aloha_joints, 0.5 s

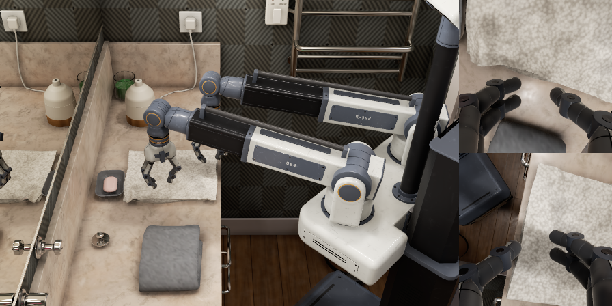R joints -36 96 216 13 -97 -23, 523 246 87, -16 17 -97, 49 87 7, 32, tips 0 -25 145, 12 24 147, -12 24 147. L joints 27 97 143 -2 -97 34, 547 432 87, -1 3 -100, -48 -88 -2, 32, tips 0 25 146, 12 -24 146, -12 -24 147. Torso joints 615. Camera -540 1280 1308, 53 -56 -63, -72 -70 1
[0.472, 1.691, 0.143, -0.029, -1.687, 0.597, 0.26, 0.000, 0.025, 0.146, 0.012, -0.024, 0.146, -0.012, -0.024, 0.147, -0.631, 1.667, 0.216, 0.233, -1.691, -0.407, 0.25, 0.000, -0.025, 0.145, 0.012, 0.024, 0.147, -0.012, 0.024, 0.147, 0.615]

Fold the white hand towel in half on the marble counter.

[0.380, 1.703, 0.041, -0.010, -1.691, 0.464, 0.26, 0.000, 0.026, 0.146, 0.012, -0.024, 0.147, -0.012, -0.025, 0.147, -0.571, 1.666, 0.227, 0.045, -1.659, -0.260, 0.26, 0.000, -0.025, 0.145, 0.012, 0.024, 0.147, -0.012, 0.024, 0.147, 0.615]
